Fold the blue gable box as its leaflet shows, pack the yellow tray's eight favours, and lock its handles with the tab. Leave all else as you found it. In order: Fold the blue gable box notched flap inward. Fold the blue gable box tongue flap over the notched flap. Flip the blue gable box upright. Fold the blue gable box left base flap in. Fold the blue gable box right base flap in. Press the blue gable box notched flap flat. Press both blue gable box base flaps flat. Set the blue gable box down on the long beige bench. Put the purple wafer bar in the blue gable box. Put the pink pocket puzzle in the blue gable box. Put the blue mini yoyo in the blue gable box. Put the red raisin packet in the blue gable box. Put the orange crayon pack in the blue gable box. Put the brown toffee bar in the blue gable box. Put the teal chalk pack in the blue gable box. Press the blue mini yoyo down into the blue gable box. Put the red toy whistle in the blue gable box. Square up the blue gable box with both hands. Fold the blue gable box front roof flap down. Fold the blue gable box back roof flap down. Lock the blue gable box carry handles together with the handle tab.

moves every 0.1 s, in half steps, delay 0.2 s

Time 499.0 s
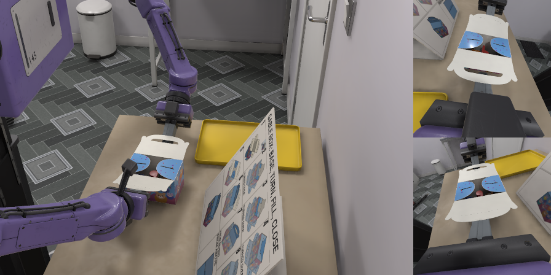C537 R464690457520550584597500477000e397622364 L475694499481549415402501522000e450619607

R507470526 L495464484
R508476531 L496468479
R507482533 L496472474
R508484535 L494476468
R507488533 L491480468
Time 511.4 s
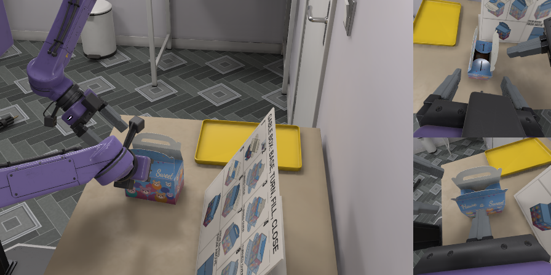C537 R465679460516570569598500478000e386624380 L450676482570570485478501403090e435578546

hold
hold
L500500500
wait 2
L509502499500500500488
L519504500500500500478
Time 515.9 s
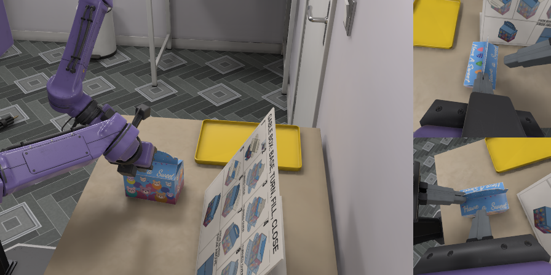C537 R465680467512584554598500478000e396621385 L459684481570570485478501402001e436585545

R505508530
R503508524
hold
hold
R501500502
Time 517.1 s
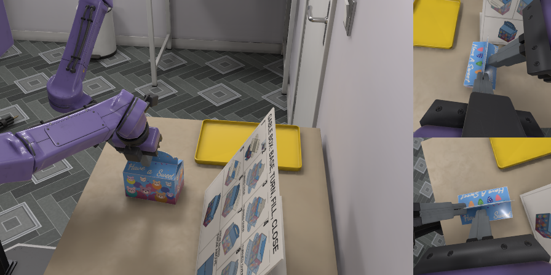C537 R466682473510590542598500478000e403620392 L459684481570570485478501402001e436585545

R501502509
R502504506
R500504504
R502506506
hold
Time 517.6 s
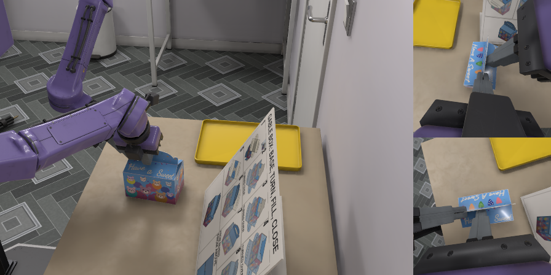C537 R467683475510590542598500478000e404620393 L459684481570570485478501402001e436585545

R500504504
hold
hold
R499502503
hold
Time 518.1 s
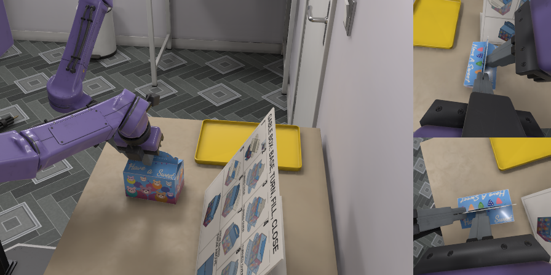C537 R467683475510590542598499478000e404621393 L459684481570570485479501402001e436585545

hold
hold
hold
hold
hold
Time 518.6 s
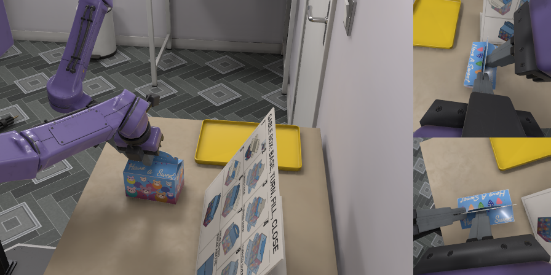C537 R467684476510590542598499478000e404621393 L459684481570570485479501402001e436585545

hold
hold
R498500501498500501500
R498502501497500502500
R500502500494500502500
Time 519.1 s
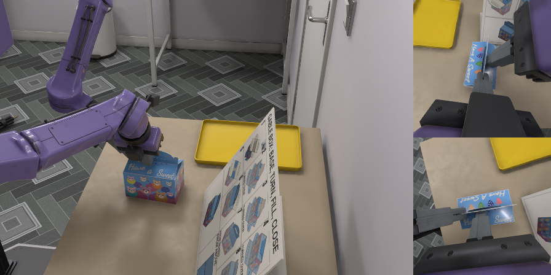C537 R467684476510590542598499478000e404621393 L459684481570570485479501402001e436585545

R500502500494500502500
hold
hold
hold
hold
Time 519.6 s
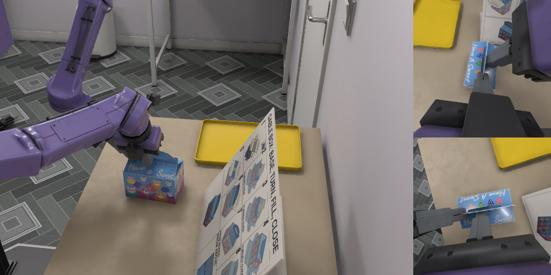C537 R467684476509592539598500478000e405620394 L459684481570570485478501402001e436585545

hold
hold
R499500503496500500500
R499500503489500502500e519476512
R497500507486498504500e535442518
R499500503486498504500e542412521
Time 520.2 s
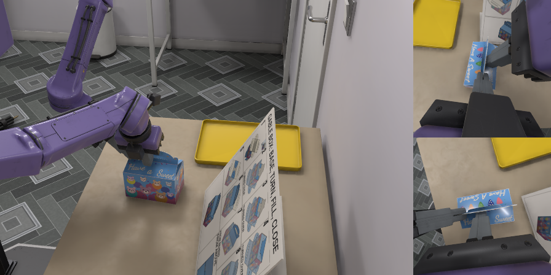C537 R467684476509593536598500478000e406619395 L459684481570570485479501402001e436585545

R500502500489500502500
hold
hold
hold
hold
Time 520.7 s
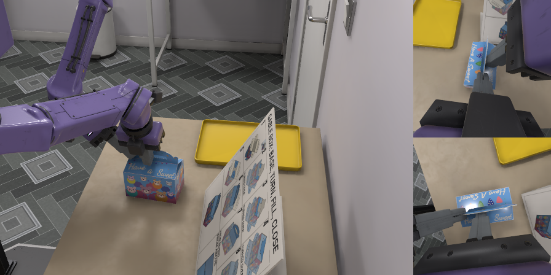C537 R467684476507595531598499478000e411608397 L459684481570570486479501402001e436585545

R500502500
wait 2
R498502501497500502500e513470513
R500502500490500504500e521446527
R500502500486500504500e529430538 Le502504506
R500502500485500502500e527434540
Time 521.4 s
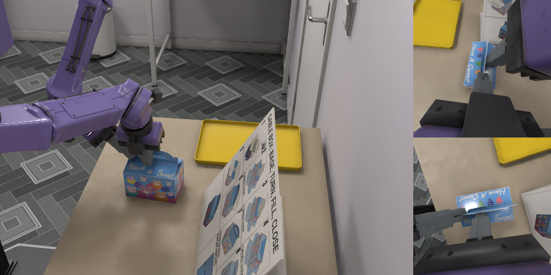C537 R467684476507595530598500478000e412604399 L459684481570570486479501402001e436585545

R500502500489500502500
hold
hold
hold
hold
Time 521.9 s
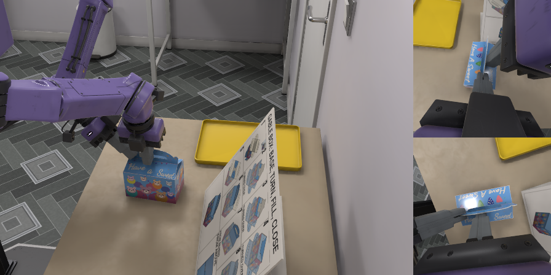C537 R467684476505597523598500478000e416596404 L459684481570570486479501402001e436585546

R500502500494500502500e509480518
R500502500489500502500e513464532
R500502500486500504500e516452544
R500502500486500504500
R500500500489500502500e510468534
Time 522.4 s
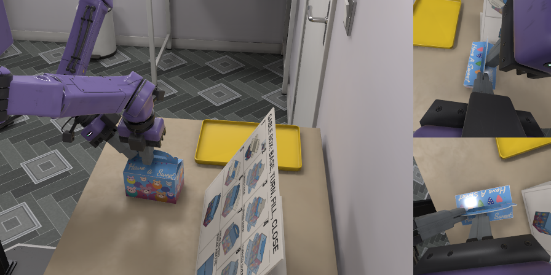C537 R467683475505598520598500478000e417591407 L459684481570570486479501402001e436585546

hold
R500502500
hold
hold
hold
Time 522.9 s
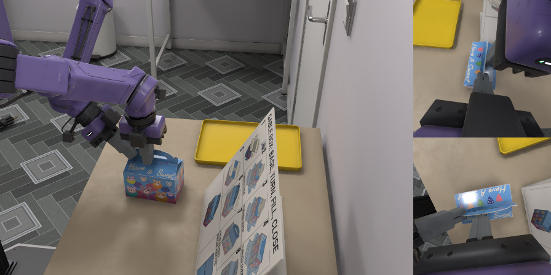C537 R467683475504599515598500478000e418587412 L459684481570570486479501402001e436585546

hold
R499500498
R500498496e499490503
R499496491
R497494488e498478501
R496490486
R495488484e496474498
R497492488
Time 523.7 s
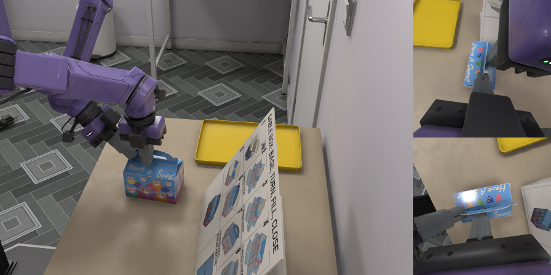C537 R467682474504599515598500478000e418584411 L459684481570570485478501402001e436585546

hold
hold
hold
L500500500500500500514
L500498500500500500507
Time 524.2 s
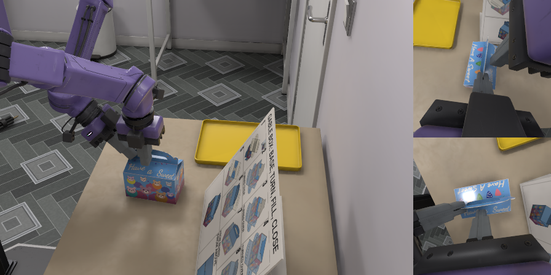C537 R466681472504599515598500478000e418582411 L459684481570570485478501402001e436585546

hold
hold
L500500500500500500504
L500498500
L500498500500500500505
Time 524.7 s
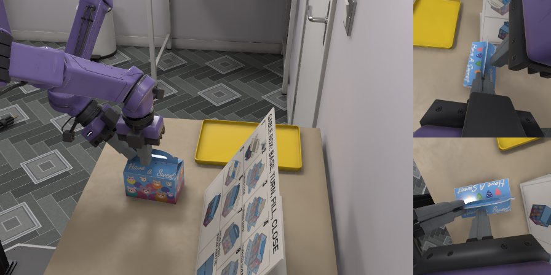C537 R466681472504599515598500478000e418582411 L459684481570570485478501402010e436585546

hold
L500498500
hold
L500498500
hold
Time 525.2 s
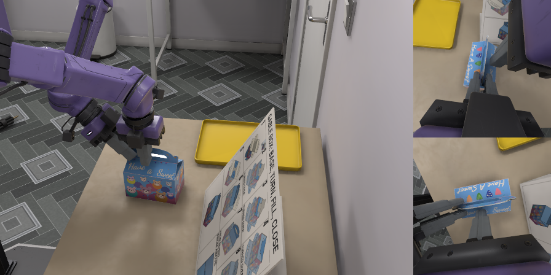C537 R466681472504599515598500478000e418582411 L459683481570570485478501402015e436585546

hold
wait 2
L498498501
L498496501
L497494499
hold
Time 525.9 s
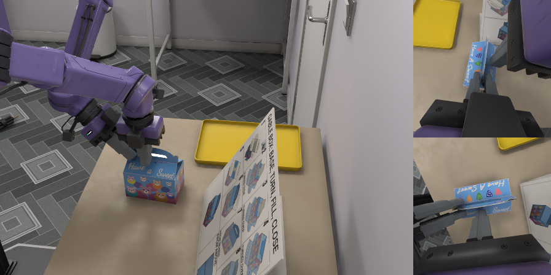C537 R466681472504599515598500478000e418582411 L459683481570570485478501402015e436584546

hold
hold
hold
hold
R500486500e497484507 L501502502
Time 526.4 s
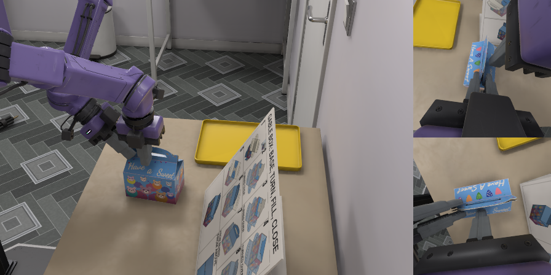C537 R466681472504599515598500478000e418582411 L459682481570570485478501402015e436584546

R502474499e496468512 L501504502500500500503
R502462499498500501500e495454518 L501506502
R501458502e493450523 L500506500500500500493
R505462508494500502500e498454534 L500506500
R509470518494500502500e501460547 L500506500500500500497
R513480528492500503500e506470562
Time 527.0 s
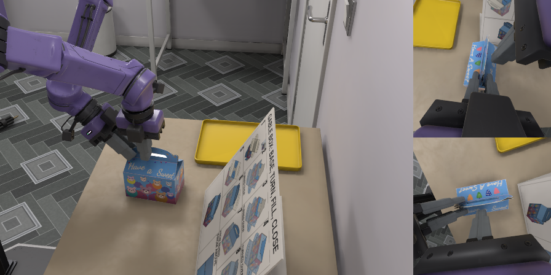C537 R466676472503599514598500478000e417574415 L459683481570570485478501402011e436585546

R513490536489500502500 L500504500500500500495
R514496541489500502500e510486579
R514500541489500502500e508492580
R511508536492500503500
R508518528494500502500e507506557
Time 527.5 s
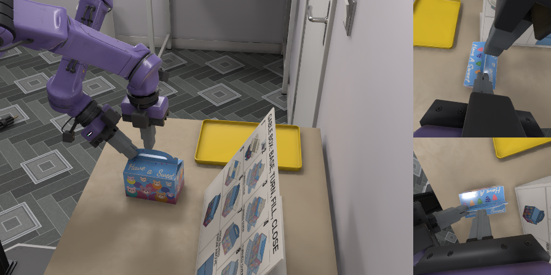C537 R469672478502600508598500478000e418570429 L459684481570570485478501402001e436585546

R505530516e505510546
R502538506
R500538500e503510531
R499532498
hold
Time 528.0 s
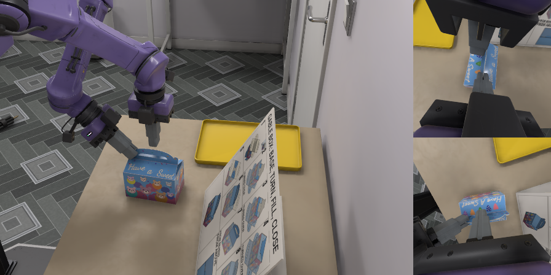C537 R470677483501600504598500478000e419572438 L459684481570570485478501402001e436585546

R500510500
hold
hold
hold
R500502500
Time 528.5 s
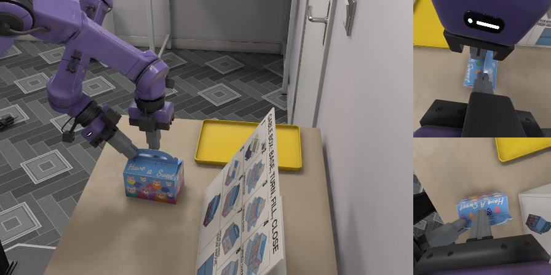C537 R470681483501600504598500478000e420573440 L459684481570570485478501402001e436585546

R500506500
R500508500
R502508499
R500508500
R500506500
R499506498
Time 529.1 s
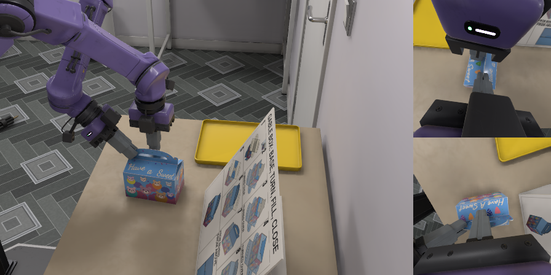C537 R470682483501600504598500478000e420574440 L459684481570570485478501402001e436585546

hold
hold
hold
hold
hold
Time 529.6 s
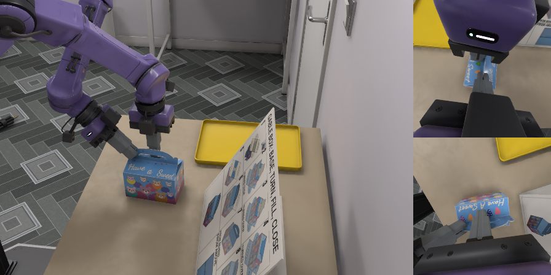C537 R470683482501600504598500478000e420574440 L459684481570570485478501402001e436585546

L500500500
hold
R500502500
R501502502
hold
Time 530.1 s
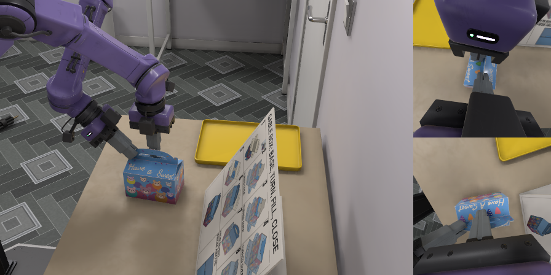C537 R470683482501600504598500478000e420574440 L459684481570570485478501402001e436585546

R501502502
R500502500
hold
hold
hold
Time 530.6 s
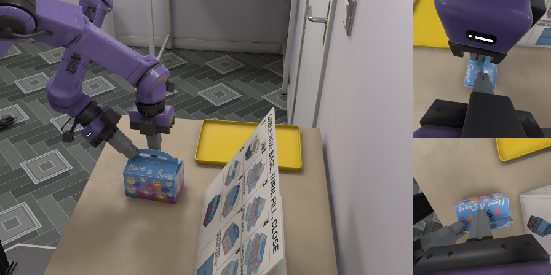C537 R470683483501600504598500478000e420575440 L459684481570570485478501402001e436585546

hold
hold
hold
hold
R500498500
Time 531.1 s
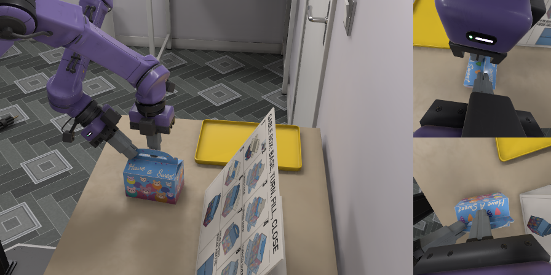C537 R470683482501600504598500478000e420575440 L459684481570570485478501402001e436585546

R500494500
R500490500
R499486503
R499486503
R499486503
hold
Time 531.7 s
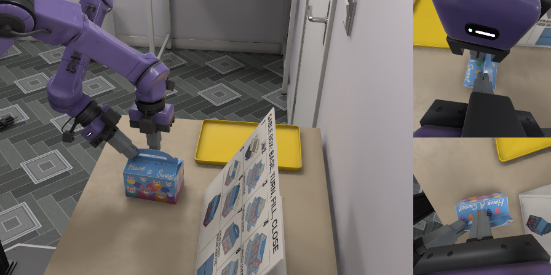C537 R470681483501600504598500478000e420573440 L459684481570570485478501402001e436585546

R501494502
hold
hold
hold
L500500500500500500514
L500500500500500500507
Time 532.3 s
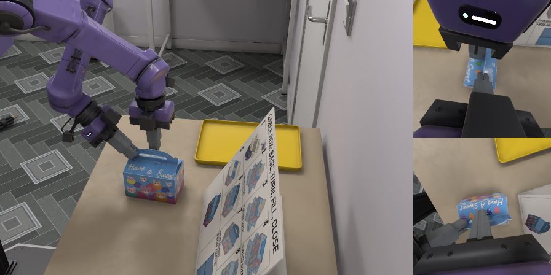C537 R470680483501600504598500478000e419573440 L459684481570570485478501402001e436585546

L500498500
hold
L500498500500500500504
hold
L500498500500500500508
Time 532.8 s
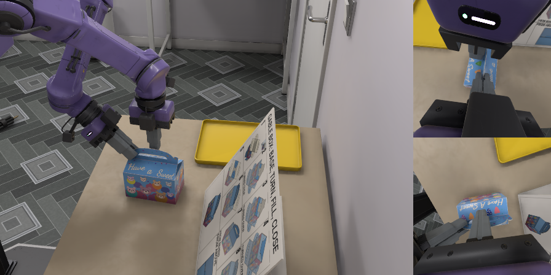C537 R470680483501600504598500478000e420573440 L459684481570570485478501402006e436585546

hold
L500496500
hold
hold
hold
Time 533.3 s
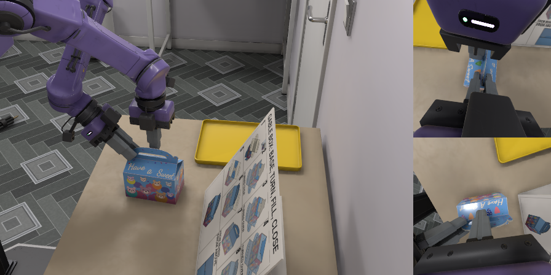C537 R470680483501600504598500478000e420573440 L459683481570570485478501402014e436585546

hold
hold
R501504502492500503500 L500502500
R503506505485500507500 L500502500500500500497
R504510507479500508500 L500504500500500500507
R504510507478500509500 L500504500500500500497
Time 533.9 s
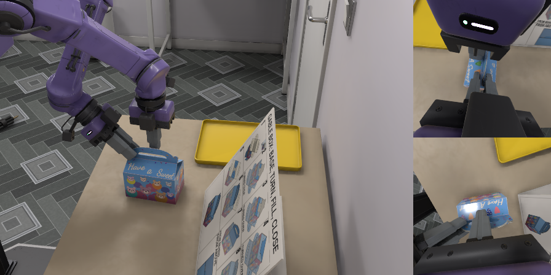C537 R471680483500600503598500478000e420574442 L459683481570570485478501402013e436585546

R502510503478500509500
R503508501478500509500 L500500500500500500494
R502508499478502509500
R502510499478502509500
R503514498476500510500
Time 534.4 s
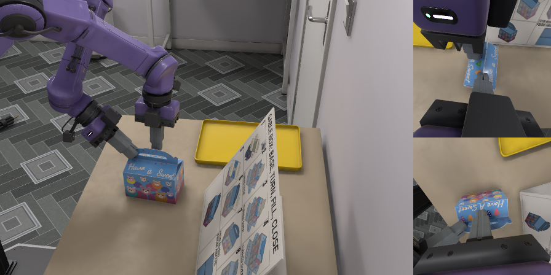C537 R471682484493599487597504478000e420580451 L459684481570570485478501402001e436585546

R504516500478500509500 L498500501
R503516498483500506500
R501514494490500504500
R498510494
R498506497
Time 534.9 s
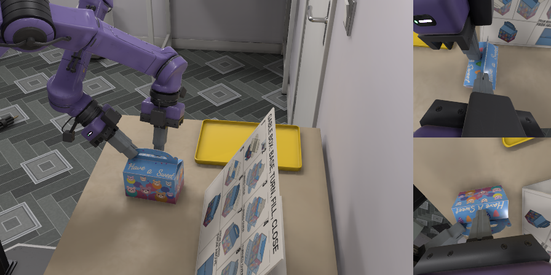C537 R472686484487595473597507476000e420590458 L459684481570570485478501402001e436585546

hold
hold
hold
R499500498
hold
R500498496
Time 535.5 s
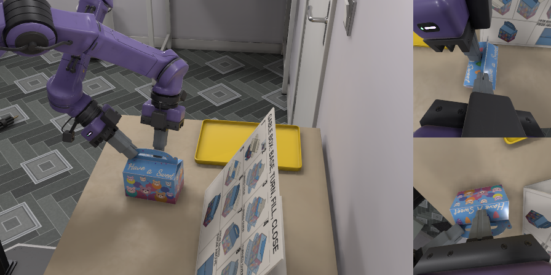C537 R472686483487595472597507476000e420591458 L459684481570570485478501402001e436585546

R500498496
hold
R499496498
hold
hold
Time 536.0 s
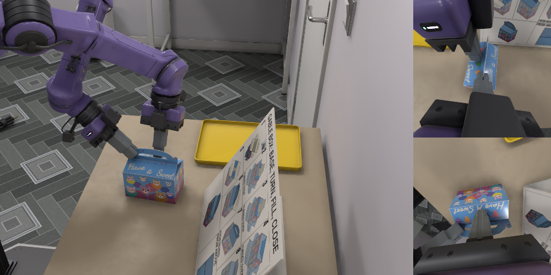C537 R472686482487595472597507476000e420590458 L459684481570570485478501402001e436585546

R500496500
hold
R500498500
hold
hold
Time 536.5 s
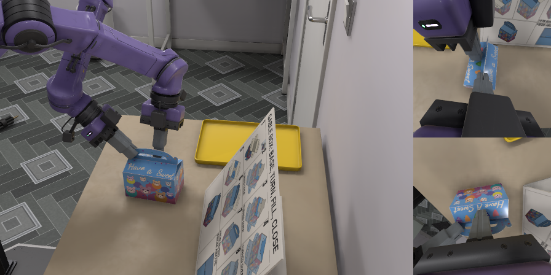C537 R472686482487595472597507476000e420589458 L459684481570570485478501402001e436585546

hold
R499498498
hold
hold
R500498500
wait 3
